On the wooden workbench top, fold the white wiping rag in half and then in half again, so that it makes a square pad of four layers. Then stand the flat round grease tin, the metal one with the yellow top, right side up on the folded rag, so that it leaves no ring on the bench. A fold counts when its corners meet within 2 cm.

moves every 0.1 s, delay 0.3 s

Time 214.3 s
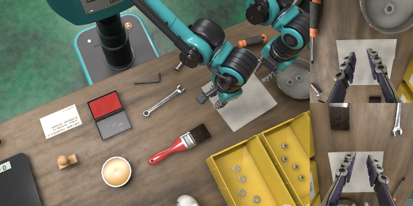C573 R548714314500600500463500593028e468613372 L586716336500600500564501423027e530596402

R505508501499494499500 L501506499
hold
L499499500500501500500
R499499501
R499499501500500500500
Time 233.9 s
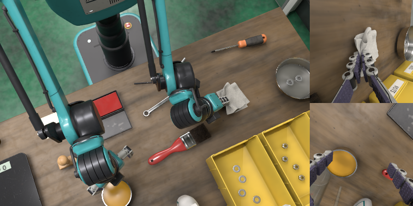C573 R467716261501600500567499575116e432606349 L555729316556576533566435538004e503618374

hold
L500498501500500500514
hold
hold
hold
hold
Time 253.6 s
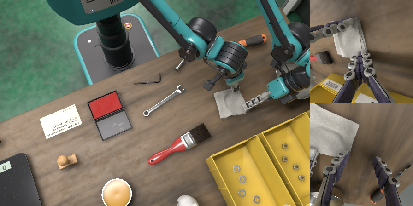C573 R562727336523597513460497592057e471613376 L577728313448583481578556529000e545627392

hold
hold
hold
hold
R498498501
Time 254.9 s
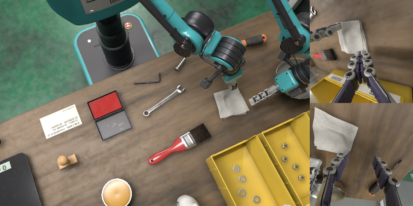C573 R558720335523597513460497592057e468607377 L580722316448583481578556529000e546624395

R455481465499524504500 L528464530507499484540
R454484462498525504500 L529466534508499481540
R454487461499525503500 L529470538509498480540
R454489461498525503500 L529474542509498479540
R454490460498525502500 L528477545509498479527
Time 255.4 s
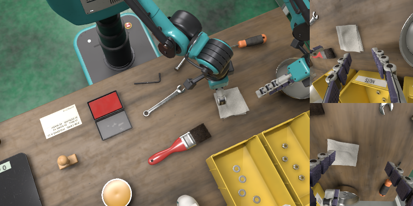C573 R544713325520598506487496599116e459598375 L590710323458590485584544532057e544611401

R454492460498525502500 L527480546509498479500
R454493460498525502500 L524483544509498480500
R454495459498525502500 L521487539508499483500
R454496459497525501500 L516490531506499488500
R454497459497525500500 L511493524
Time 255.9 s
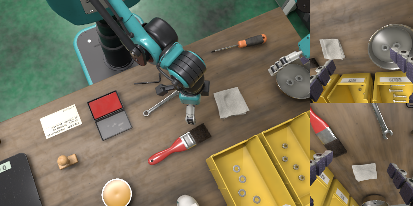C573 R525709309518598498523498597116e450593372 L602701340486599494591516538116e537596409

R454497459497525500500 L506495515501500496500
R455497459497525500500
R455498458497525499500 L500497504
R455499458497525499500
R455500457496525498500
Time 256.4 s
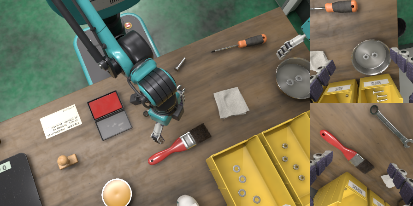C573 R506709293515598489555501583116e443591368 L609698350499600499592501539116e535592413

R456501457496525498500
R457502456496525497500
R458503456496525497500
R459504455496524497500
R460506455496524496500
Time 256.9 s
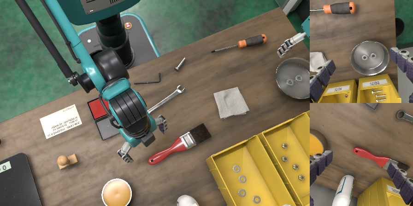C573 R488709276511597480581503559116e436592363 L609698351500600499592501539116e535591413

R464508456496521496500
R469509459496517497500
R476509466497511498500
R483508473
R490505484
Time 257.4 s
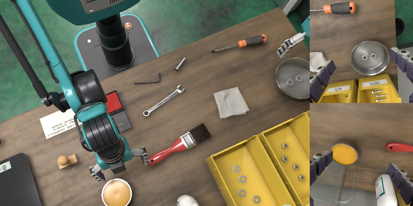C573 R472712258508596472595500530116e432597355 L609698351500600499592501539116e535591413

R494502492
hold
R499499500500500500500
R499499501
hold
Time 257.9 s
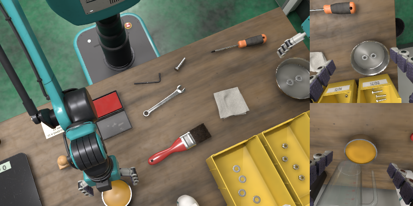C573 R467715249507595470597500523116e430601351 L609698350500600499592501539116e535591413

R500505499
R501516495
R502526492
R502533489
R502532490
R501528491
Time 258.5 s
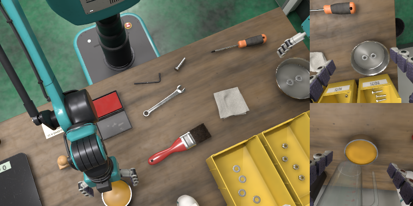C573 R467718248507595470597500523116e431605349 L609698351500600499592501539116e535591413

R500520495
hold
hold
hold
R499499500
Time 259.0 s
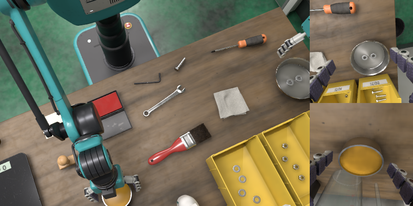C573 R468730245507595470597500523116e433614344 L609698350500600499592501539116e535591413

hold
R499498500500500500460
R499498500500500500460
R499498501500500500460
R499498501500500500460
R499499500500500500490
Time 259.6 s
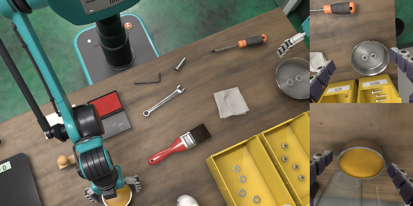C573 R468731244507595470597500523111e433614344 L609698350500600499592501539116e535591413

R499499500500500500490
R499499500500500500490
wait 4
R500486504
R501473509
R509460520
R517455531
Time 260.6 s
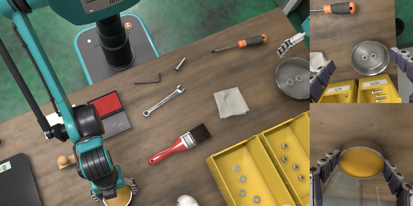C573 R468731244507595470597500523089e433614344 L609698351500600499592501539116e535591413

R528461542500499500500
R536471548500498500500
R543484552500497500500
R547492553500497500500
R549497552500496500500
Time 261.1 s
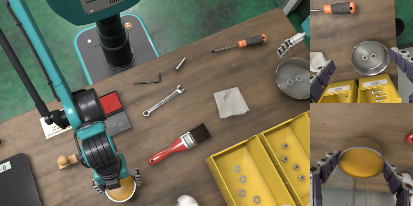C573 R475716254507595470597500523089e435600354 L609698351500600499592500539116e535591413

R550498551500496500500
R551499550501496500500
R553499548501496500500
R554499546501496499500
R555499545500496499500
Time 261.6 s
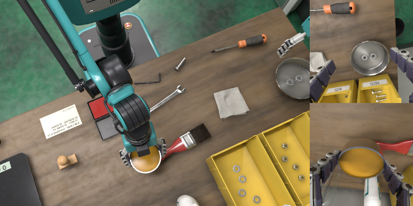C573 R495714274508595470596501528089e443595364 L609698350500600499592501539116e535591413

R557498544500496499500
R558498543500496500500
R559498541500496500500
R559498540500496499500
R559499539500496499500
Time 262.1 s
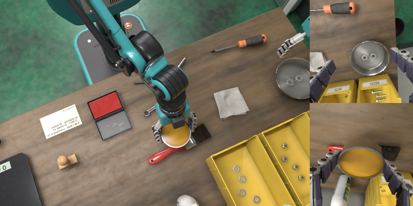C573 R518715292510595471594501533089e454597371 L609698351500600499592500539116e535591413

R559501538500496499500
R556506536
R553510534500497499500
R545516530
R537520525
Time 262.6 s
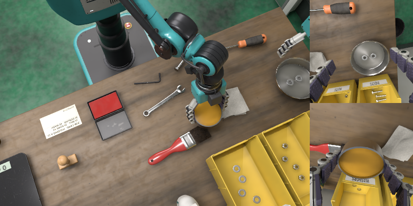C573 R543715307511595471593501538089e465603377 L609698351500600499592500539116e535591413

R527523519
R518524513
R509521508
R504517504
hold
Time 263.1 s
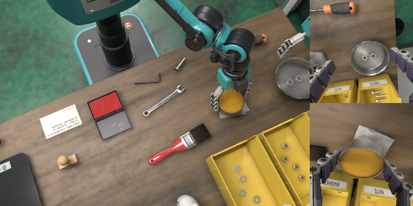C573 R561723317512595471592501539089e474614380 L609698351500600499592501539116e535591413

hold
R499500501
hold
hold
hold
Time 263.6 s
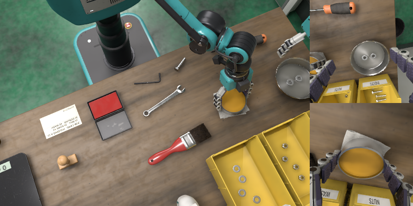C573 R563729318512595472592500540089e476617379 L609698351500600499592501539116e535591413

R499499500500500500527
hold
hold
hold
hold
hold
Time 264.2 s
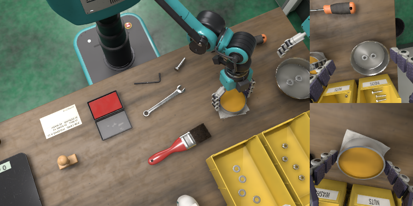C573 R563730318512595472592500540116e476618379 L609698350500600499592501539116e535591413

R498492501
R497482500
R492469499
R484458497
R474452494
R463452491
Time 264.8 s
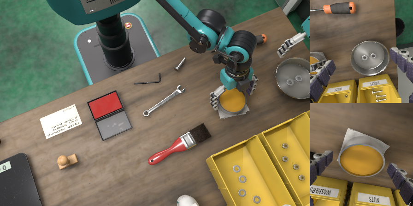C573 R562725318512595472592500540116e474615380 L609698350500600499592501539116e535591413

R455457489
R448463487
R445470487
R444475487
R448480488
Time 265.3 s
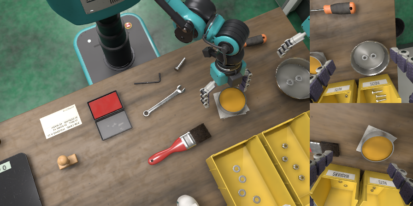C573 R548708314512595472592500540116e463598382 L609698351500600499592501539116e535591413

R453485489
R461488490
R470492493
R479494495
R488496498
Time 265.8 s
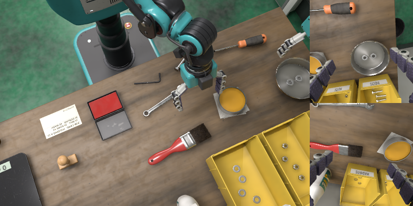C573 R528701310513595472592500540116e450586383 L609698351500600499592501539116e535591413

hold
hold
hold
hold
hold
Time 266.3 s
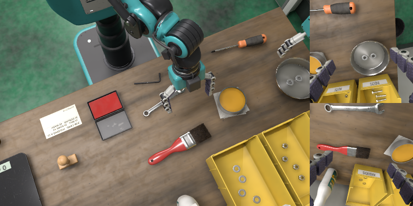C573 R523699309512595472592500540116e447585383 L609698351500600499592501539116e535591413

hold
hold
hold
hold
hold
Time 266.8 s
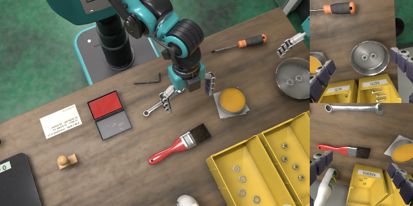C573 R523699309512595472592500540116e448585383 L609698350500600499592501539116e535591413

hold
hold
hold
hold
hold
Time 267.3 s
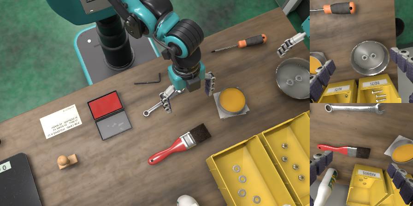C573 R523699309512595472592500540116e448585383 L609698350500600499592501539116e535591413

done
